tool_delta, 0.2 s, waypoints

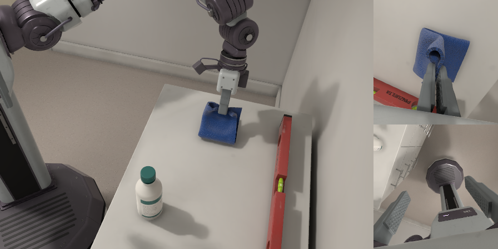R -330 432 397, 0 100 0, -86 0 -51, 104. L 128 684 645, -6 96 -26, 22 27 94, 5. Camera 742, 4 75 66, 100 -5 0

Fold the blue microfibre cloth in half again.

R500499500500500500500 L499508506505500500495
